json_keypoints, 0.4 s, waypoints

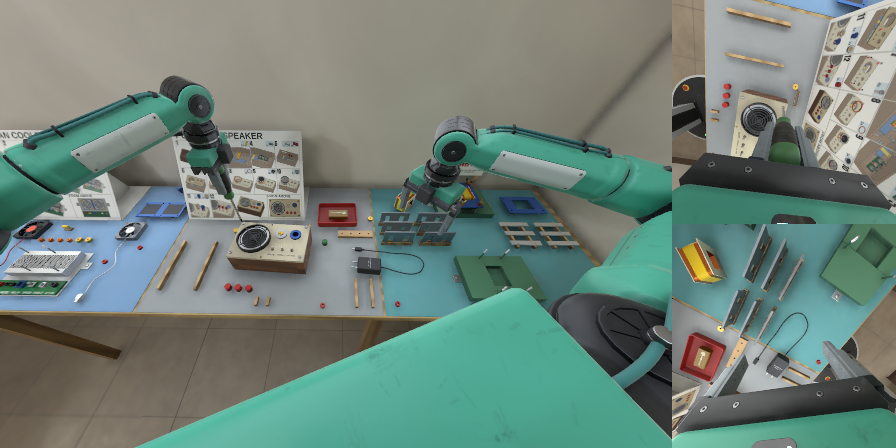R 425 -374 184, 0 0 -100, -94 -34 0, 110. L 666 89 231, 1 4 -100, 94 -34 0, 29. Base. Head -20 49. Camera 129 -29 608, 62 -23 -75, -34 -94 0
{"right": {"points": [424.4, -374.0, 304.0, 485.9, -351.5, 184.3, 363.6, -395.7, 183.7]}, "left": {"points": [663.7, 83.4, 350.8, 688.4, 80.4, 230.9, 642.6, 97.1, 231.0]}, "base": [0.0, 0.0, 0.000], "head": [-0.351, 0.850]}

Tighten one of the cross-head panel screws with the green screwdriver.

{"right": {"points": [424.1, -373.7, 304.6, 485.6, -351.2, 184.9, 363.4, -395.4, 184.3]}, "left": {"points": [663.1, 83.6, 351.6, 674.4, 86.5, 231.8, 655.0, 91.3, 231.7]}, "base": [0.1, 0.0, 0.000], "head": [-0.352, 0.849]}
